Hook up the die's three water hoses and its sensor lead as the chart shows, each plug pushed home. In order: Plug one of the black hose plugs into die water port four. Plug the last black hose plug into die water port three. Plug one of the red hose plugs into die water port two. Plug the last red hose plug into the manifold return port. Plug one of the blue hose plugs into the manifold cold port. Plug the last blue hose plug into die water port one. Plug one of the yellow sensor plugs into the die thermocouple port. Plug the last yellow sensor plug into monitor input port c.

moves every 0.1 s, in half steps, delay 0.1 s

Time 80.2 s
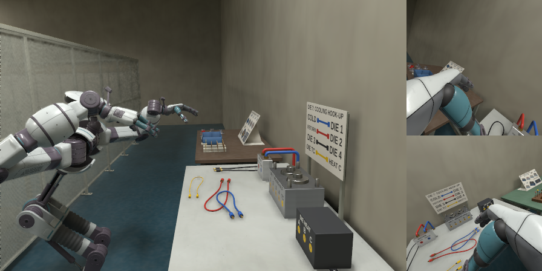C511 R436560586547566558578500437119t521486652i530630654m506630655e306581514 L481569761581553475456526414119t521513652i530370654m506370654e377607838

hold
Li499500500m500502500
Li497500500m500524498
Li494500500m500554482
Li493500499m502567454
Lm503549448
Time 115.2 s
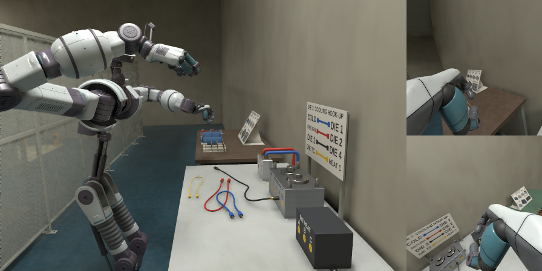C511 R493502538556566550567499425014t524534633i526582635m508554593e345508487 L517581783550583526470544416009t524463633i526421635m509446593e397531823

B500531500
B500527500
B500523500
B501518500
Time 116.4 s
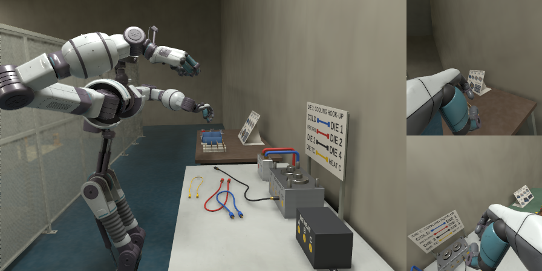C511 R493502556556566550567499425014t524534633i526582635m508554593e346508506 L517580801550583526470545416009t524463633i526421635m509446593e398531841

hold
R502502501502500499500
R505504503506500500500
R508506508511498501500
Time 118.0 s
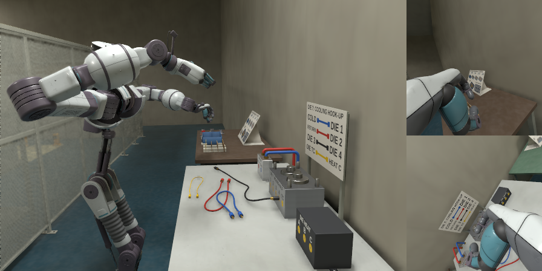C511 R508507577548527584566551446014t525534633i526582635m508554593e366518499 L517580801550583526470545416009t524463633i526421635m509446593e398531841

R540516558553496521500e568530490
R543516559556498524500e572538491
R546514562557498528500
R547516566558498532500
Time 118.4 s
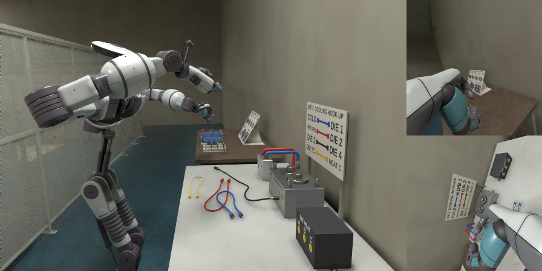C511 R517509590544500590557578473014t525534633i526582635m508554593e380524497 L517581801550583526470545416009t524463633i526421635m509446593e398531841

R545518569559498536500
R546522572560498540500
R547522574559498542500
R547524576558496547500e590536513
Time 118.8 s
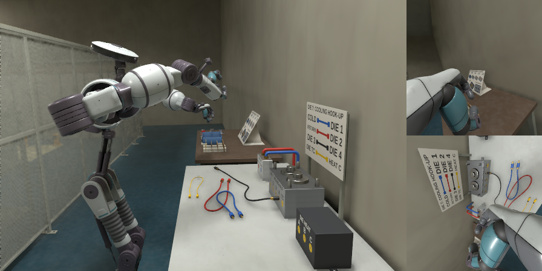C511 R526512604546474585534594510014t525534633i526582635m508554593e397531497 L517580801550583526470545416009t524463633i526421635m509446593e398531841

R546526581557496551500e590530517
R546530587556496553500e593528523
R545534589555496558500e592532527
R544540594552494563500e596534532
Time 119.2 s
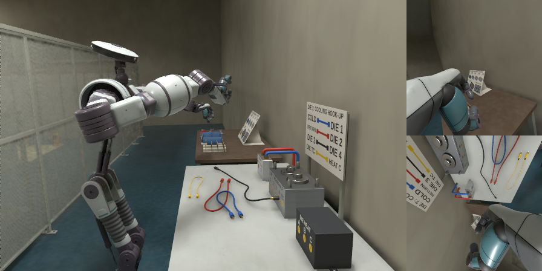C511 R537516620556460572499587548014t525534633i526582635m508554593e416538501 L517580801550583526470545416009t524463633i526421635m509446593e398531841

R541540599550494563500e595532537
R536546604547494566500e594530541
R531550608543492569500e591532546
R526548611541492570500e590528550
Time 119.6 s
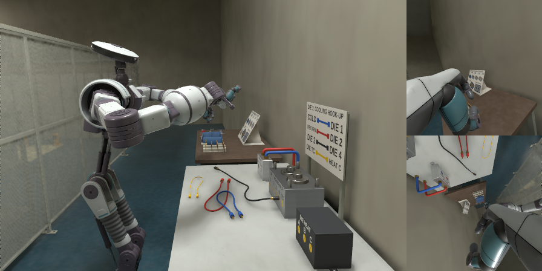C511 R545526640571467562462556574014t525534633i526582635m508554593e435545508 L517581801550583526470545416009t524463633i526421635m509446593e398531841

R520554615540492572500e587528555
R517560618536492573500
R511554619532492574500
R507558620530494575500
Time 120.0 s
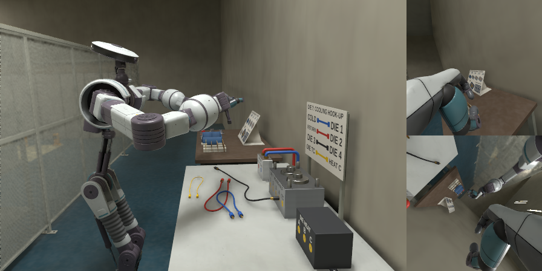C511 R550536661579486560442514580014t525534633i526582635m508554593e454551520 L517580801550583526470545416009t524463633i526421635m509446593e398531841

R507556620528500573500
R507556620526508574500
R504556617524512572500
R498562615519512571500
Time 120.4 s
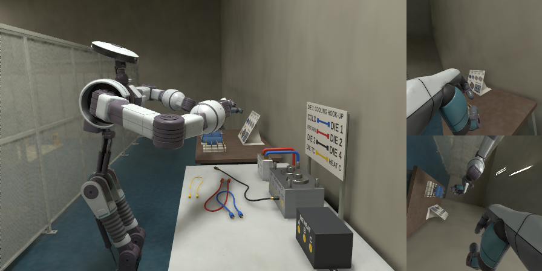C511 R552550689578520559451462578014t525534633i526582635m508554593e470553534 L517580801550583526470545416009t524463633i526421635m509446593e398531841

R492566608517514570500
R488570603514516567500e558492578
R482576596511516563500e554490577
R478572589508518560500e550484578
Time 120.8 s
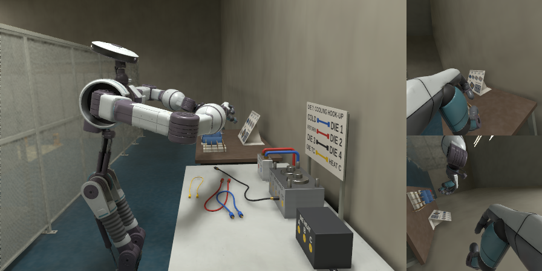C511 R550566711566549556484436575014t525534633i526582635m508554593e483553550 L517581801550583526470545416009t524463633i526421635m509446593e398531841

R472576582505518559500e545486577
R470574574502520553500e541484576
R470576566501522549500e537484575
R468574558500522546500e534482572
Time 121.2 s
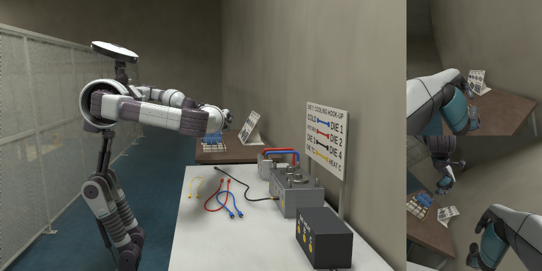C511 R545580726551569552516433572014t525534633i526582635m508554593e492551566 L517581801550583526470545416009t524463633i526421635m509446593e398531841

R468572550497522542500e531482568
R468570542496522538500e526482567
R468564535494522533500e521480565
R471558531495522528500e518480561
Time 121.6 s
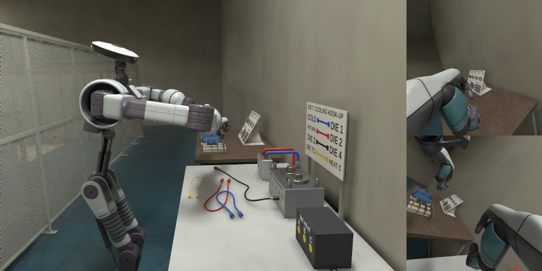C511 R537597737533583544550445567014t525534633i526582635m508554593e498548580 L517581801550583526470545416009t524463633i526421635m509446593e398531841

R471556524495522526500e518484559
R474552519494520522500e514484554
R477546514493520519500e513484550
R480540511494518516500e510484547
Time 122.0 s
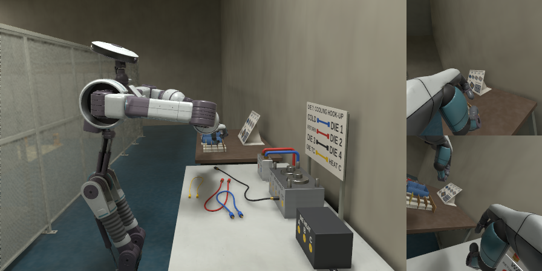C511 R531609742523590537568457560014t525534633i526582635m508554593e502545592 L517581801550583526470545416009t524463633i526421635m509446593e398531841

R479540508493516514500e509488541
R483530507494514510500e505486536
R486526504494512510500e504488532
R488522501496510507500e505490526
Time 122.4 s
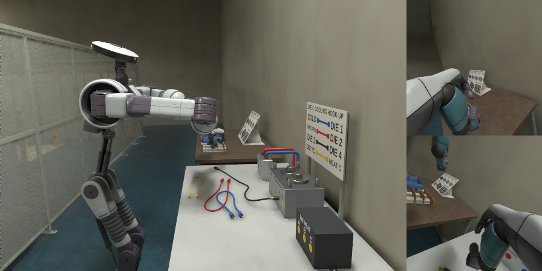C511 R527616743519593532578466553014t525534633i526582635m508554593e503543600 L517580801550583526470545416009t524463633i526421635m509446593e398531841

R492518500497508505500e503494520
R494510502497506503500e502494516
R496506501499504502500e501496512
Re502498506
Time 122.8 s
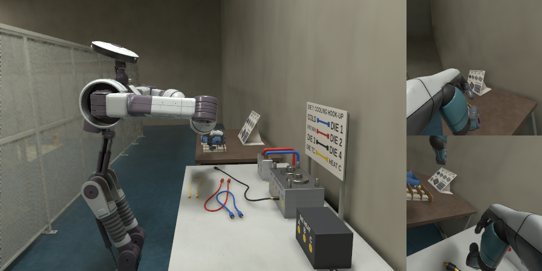C511 R525619743517594529582470549014t525534633i526582635m508554593e504542604 L517580801550583526470545416009t524463633i526421635m509446593e398531841

hold
R500498500
hold
hold
R500516500497500505500
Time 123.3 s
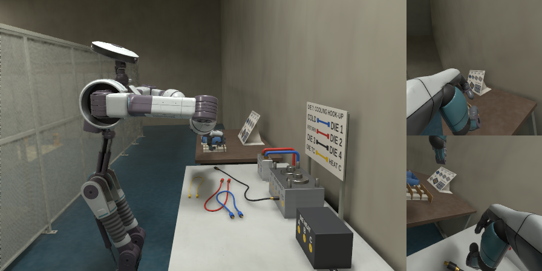C511 R525620743517594529582470549014t525534633i526582635m508554593e504541605 L517580801550583526470545416009t524463633i526421635m509446593e398531841

R502538499494500510500
R502568499492500517500e498520517
R504588501492500523500t500501500e498524523
R504594501490500525500e500524529
